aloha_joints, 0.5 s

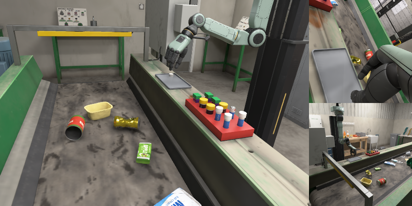R joints 10 -5 113 18 -73 -48, 537 -19 279, 13 -18 -97, 84 55 1, 17, tips 19 31 149, 20 82 150, 8 52 90, -14 49 79. Torso joints 827. Base. Camera 997 1055 590, -29 -86 -41, -95 30 5
[0.180, -0.083, 1.979, 0.309, -1.275, -0.829, 0.14, 0.019, 0.031, 0.149, 0.020, 0.082, 0.150, 0.008, 0.052, 0.090, -0.014, 0.049, 0.079, 0.827, 0.000, 0.000, 0.000]

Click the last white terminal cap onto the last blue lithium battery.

[0.355, -0.121, 1.940, 0.393, -1.207, -0.991, 0.15, 0.019, 0.031, 0.149, 0.020, 0.081, 0.150, 0.008, 0.052, 0.089, -0.014, 0.048, 0.079, 0.827, 0.000, 0.000, 0.000]
